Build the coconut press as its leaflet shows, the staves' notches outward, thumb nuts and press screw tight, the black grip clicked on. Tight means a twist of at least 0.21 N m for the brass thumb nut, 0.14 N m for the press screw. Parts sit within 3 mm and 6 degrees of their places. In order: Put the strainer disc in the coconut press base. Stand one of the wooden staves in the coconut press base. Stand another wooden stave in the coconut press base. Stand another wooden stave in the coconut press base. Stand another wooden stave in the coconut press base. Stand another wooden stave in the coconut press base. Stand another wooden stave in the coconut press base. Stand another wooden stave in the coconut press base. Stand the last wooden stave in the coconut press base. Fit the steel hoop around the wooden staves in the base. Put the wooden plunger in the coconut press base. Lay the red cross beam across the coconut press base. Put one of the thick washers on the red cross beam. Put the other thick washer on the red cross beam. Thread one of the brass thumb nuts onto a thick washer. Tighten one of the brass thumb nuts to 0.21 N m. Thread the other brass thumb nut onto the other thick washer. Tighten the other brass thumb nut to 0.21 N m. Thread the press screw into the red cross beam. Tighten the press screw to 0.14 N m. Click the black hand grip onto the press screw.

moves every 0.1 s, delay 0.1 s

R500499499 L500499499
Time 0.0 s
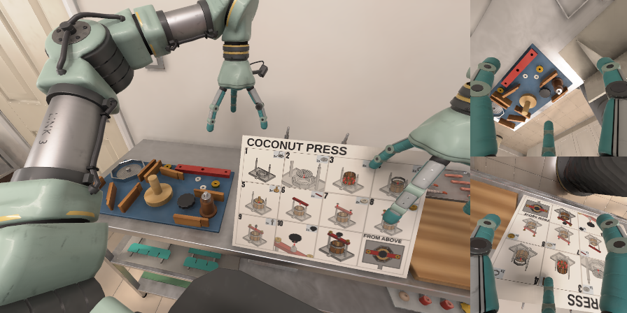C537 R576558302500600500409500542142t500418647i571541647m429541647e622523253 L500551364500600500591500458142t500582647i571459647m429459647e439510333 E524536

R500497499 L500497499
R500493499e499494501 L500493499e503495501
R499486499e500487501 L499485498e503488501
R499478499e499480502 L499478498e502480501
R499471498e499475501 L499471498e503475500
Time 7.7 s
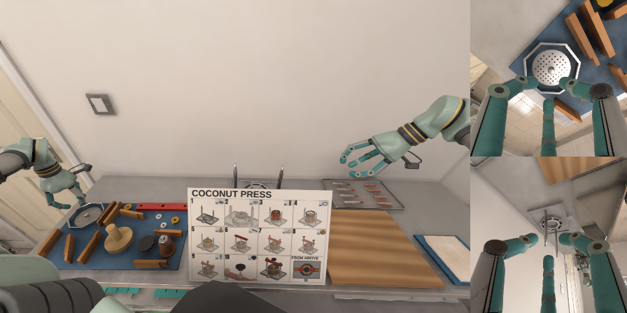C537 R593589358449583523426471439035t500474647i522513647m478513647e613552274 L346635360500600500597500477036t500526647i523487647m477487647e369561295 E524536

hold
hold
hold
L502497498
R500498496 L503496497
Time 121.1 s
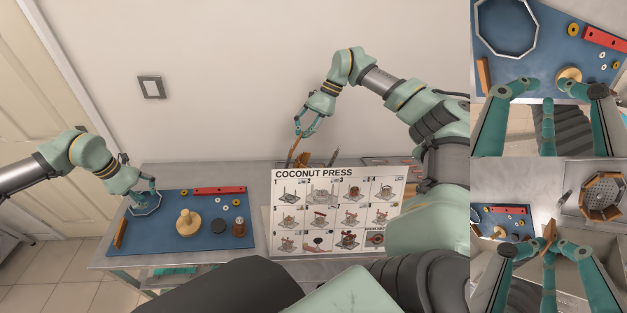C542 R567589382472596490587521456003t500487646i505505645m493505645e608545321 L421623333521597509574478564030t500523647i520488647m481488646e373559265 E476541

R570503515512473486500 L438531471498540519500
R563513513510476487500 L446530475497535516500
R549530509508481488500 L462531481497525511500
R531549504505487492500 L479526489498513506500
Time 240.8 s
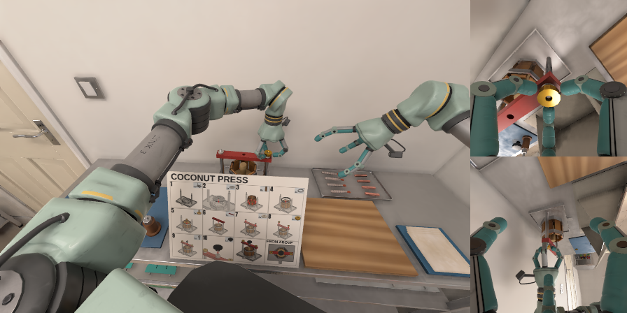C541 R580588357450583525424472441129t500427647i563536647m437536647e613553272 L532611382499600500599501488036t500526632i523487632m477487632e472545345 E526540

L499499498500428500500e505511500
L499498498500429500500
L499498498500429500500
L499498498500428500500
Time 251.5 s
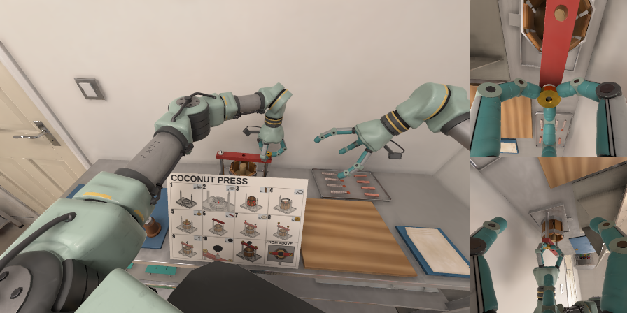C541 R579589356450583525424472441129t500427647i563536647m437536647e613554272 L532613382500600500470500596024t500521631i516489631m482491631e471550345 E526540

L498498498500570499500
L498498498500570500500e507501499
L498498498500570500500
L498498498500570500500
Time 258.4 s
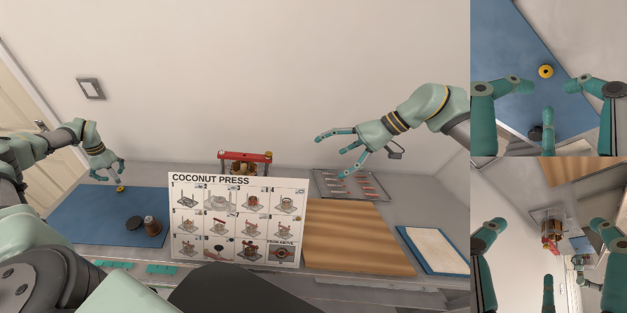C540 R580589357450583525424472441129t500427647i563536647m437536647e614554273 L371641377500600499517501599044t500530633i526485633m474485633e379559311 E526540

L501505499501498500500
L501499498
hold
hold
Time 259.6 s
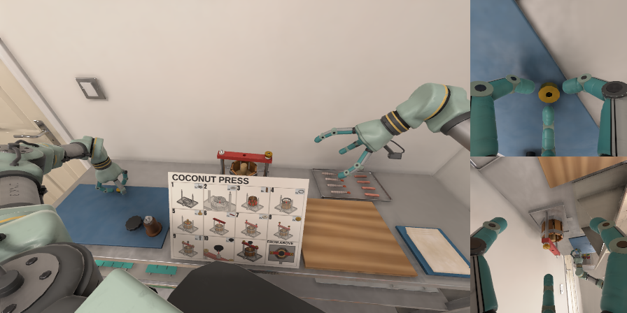C541 R580589357450583525424472441129t500427647i563536647m437536647e614554273 L370657376500600500514500599044t500530633i526485633m474485633e383563316 E526540

hold
L501498498
hold
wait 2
L502497499
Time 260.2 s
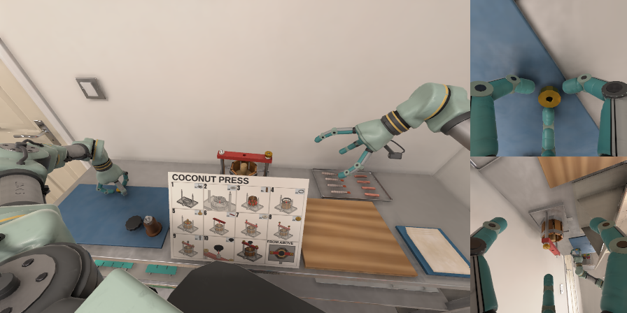C540 R580589357450583525424472441129t500427647i563536647m437536647e614554273 L370657377500600500514500599044t500530633i526485633m474485633e383563316 E526540

L503497499
hold
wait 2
Lt500495500i496502500m503502500
Lt500488500i490506500m510506500
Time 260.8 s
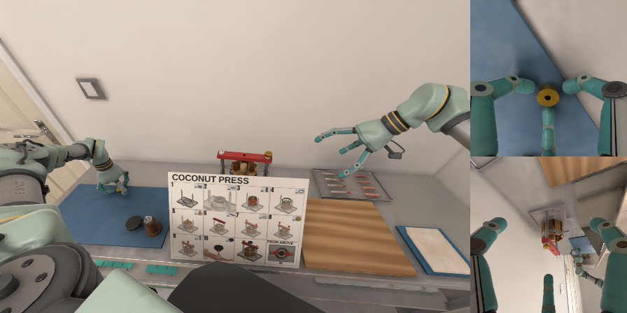C540 R580589357450583525424472441129t500427647i563536647m437536647e614554273 L370657377500600500514500599043t500530633i526485633m474485633e383563316 E526540

Lt500498499i497501499m502502499
Lt500499500i498501500m502501500
Lt500498500i496502500m504502500
Lt500497500i496502500m504502500
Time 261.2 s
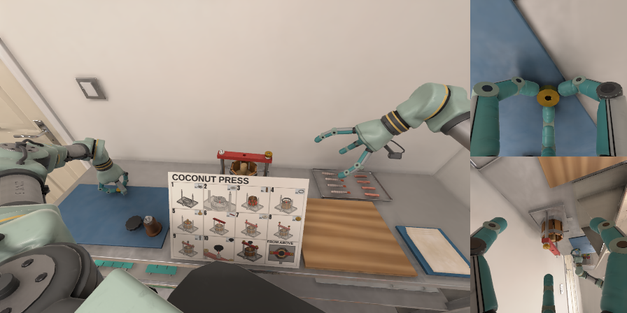C540 R580589357450583525424472441129t500427647i563536647m437536647e614554273 L370657377500600500514500599032t500524632i520488632m479488632e383563316 E526540

Lt500496500i496502500m504503500
Lt500500499i498501499m502501499
L501498498t500498498i495503497m505503497
Lt500495497i491505494m509505494
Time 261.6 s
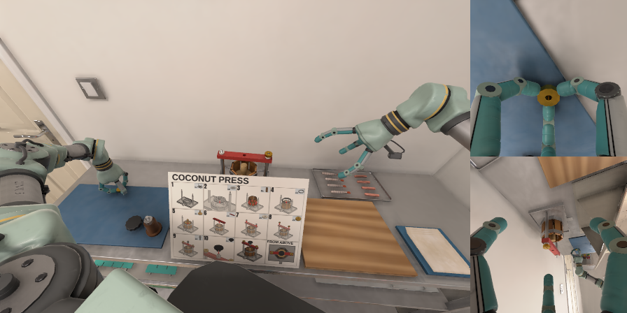C540 R580589357450583525424472441129t500427647i563536647m437536647e614554273 L370657377500600500514500599027t500522632i518490633m481490633e383563316 E526540

Lt500494497i490505494m510505494
Li491505495m509504495
L501495498500499500500
L502485498
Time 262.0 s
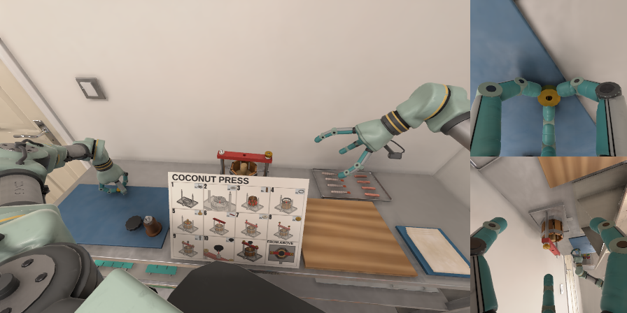C541 R580589357450583525424472441129t500427647i563536647m437536647e614554272 L370656377500600500513500599025t500521632i518490632m482490632e383563316 E526540

L507473499500496500500
L523466502500485500500
L542465504500473500500
L557467505500464500500
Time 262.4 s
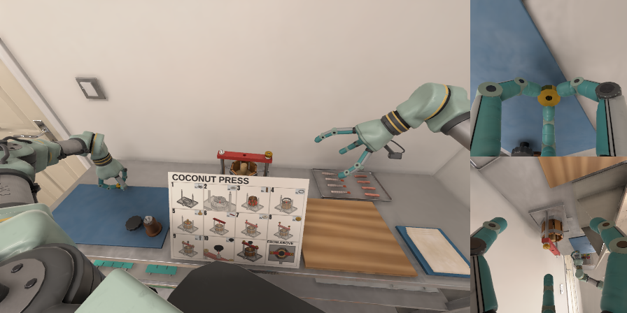C540 R580589357450583525424472441129t500427647i563536647m437536647e614554273 L377647378500600500498500600025t500521632i518490632m482490632e380559313 E526540

L563468505500460501500
L566470506500458500500
L567471507500457500500
L566471507500457500500
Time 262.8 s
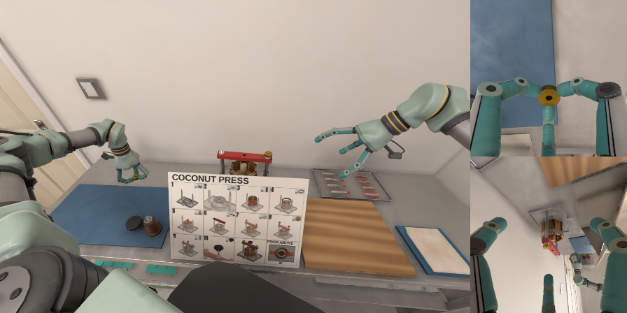C540 R580589357450583525424472441129t500427647i563536647m437536647e614554273 L399637380500600500452500587025t500521632i518490632m482490632e381556314 E526540

L565471507500457500500
L566471507500457500500
L567471506500457499500e528490528
L567471506500457499500e531488529
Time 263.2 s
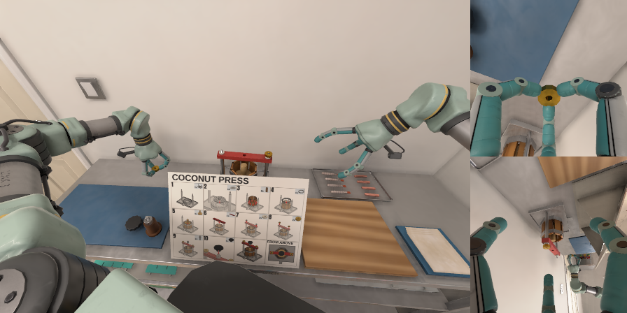C541 R580589357450583525424472441129t500427647i563536647m437536647e614554272 L422628383499600500415499552025t500521632i518490632m482490632e388554322 E526540

L566471506500458499500
L566472506500458500500
L566471506500458500500
L566470506500457500500
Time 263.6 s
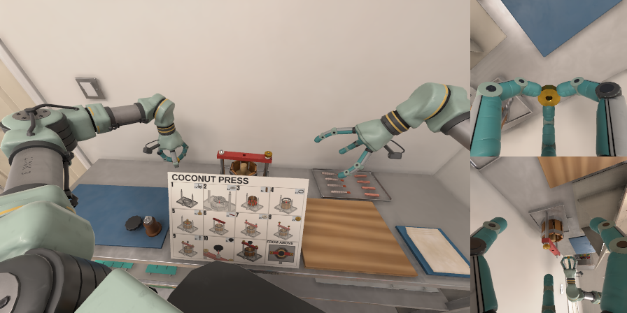C541 R580589357450583525424472441129t500427647i563536647m437536647e614554272 L445618385500600500400500504025t500521632i517490632m482490632e399550331 E526540

L565470506500457499500
L564470505500458499500
L564470504500458499500
L564471504500458500500
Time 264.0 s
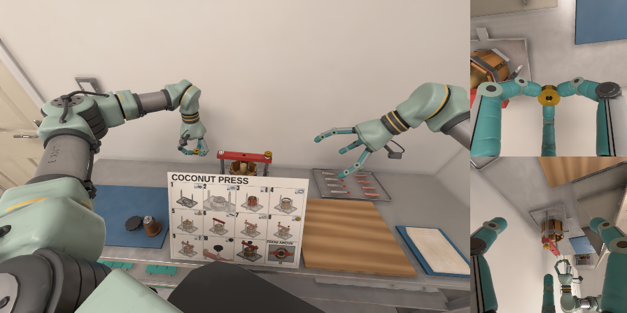C541 R580589357450583525424472441129t500427647i563536647m437536647e613554272 L467609387500600500411500454025t500521632i517491632m482490632e414546339 E526540

L562475505500460500500
L548490504500469500500
L530505502500481500500
L513511500500491500500
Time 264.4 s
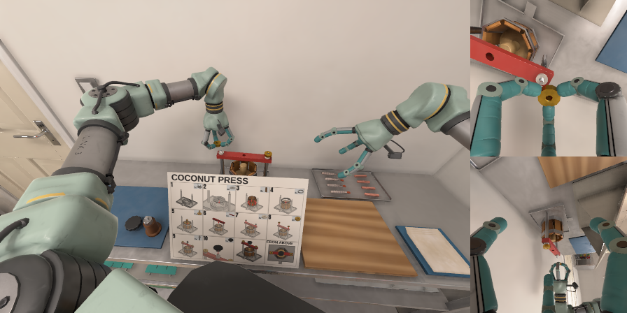C541 R580589357450583525424472441129t500427647i563536647m437536647e613554272 L485605389500600499437499423025t500521632i517491632m482490632e429545344 E526540

hold
hold
hold
hold
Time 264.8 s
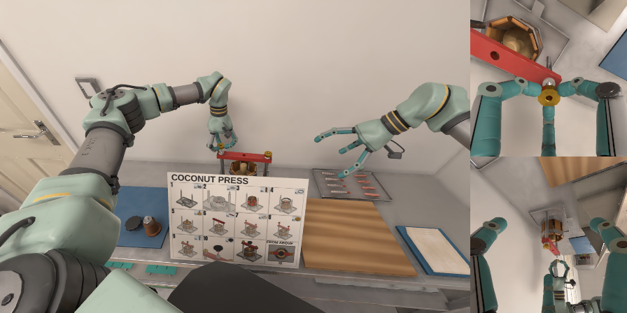C541 R580589357450583525424472441129t500427647i563536647m437536647e614554272 L486606389500600499438500422025t500521632i517491632m482490632e431546345 E526540

hold
hold
L500499498
L499499498i491503495m508505495
hold
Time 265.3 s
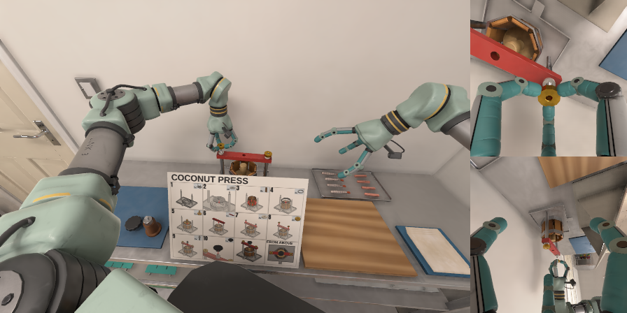C541 R580589357450583525424472441129t500427647i563536647m437536647e613554272 L486606389500600499438500422025t500521632i517491632m482490632e430546345 E526540

hold
hold
hold
L501499499
L501500499
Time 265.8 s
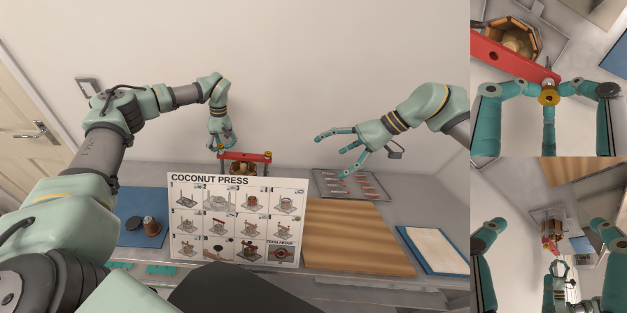C541 R580589357450583525424472441129t500427647i563536647m437536647e613554272 L485606389500600499438500422025t500521632i517490632m482490632e430546345 E526540

L501502499
L500503499
L500504498
L500504498
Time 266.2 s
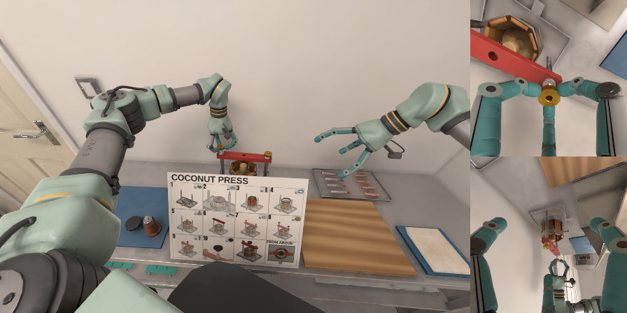C541 R580589357450583525424472441129t500427647i563536647m437536647e613554272 L486608390500600499438500422025t500521632i517490632m482490632e430547345 E526540

L500504498
L500504498
L500504498i492505495
L500504498
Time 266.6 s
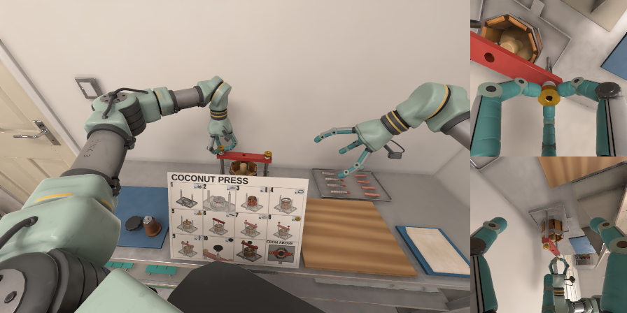C541 R580589357450583525424472441129t500427647i563536647m437536647e613554272 L486610389500600499438500422025t500521632i517490632m482490632e430548345 E526540

L500503499
hold
hold
hold
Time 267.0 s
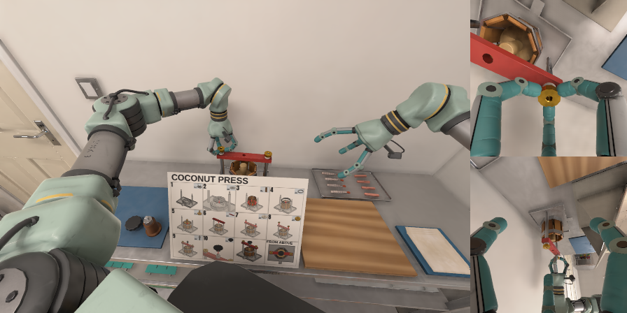C540 R580589357450583525424472441129t500427647i563536647m437536647e613554273 L486611390500600500438500422025t500521632i517490632m482490632e430549345 E526540

L499500499501515500500t500494497i491505495m509505495
L499500499501533500500t500493496
L499500499501553500500i490505494m510505494
L499500500500564500500
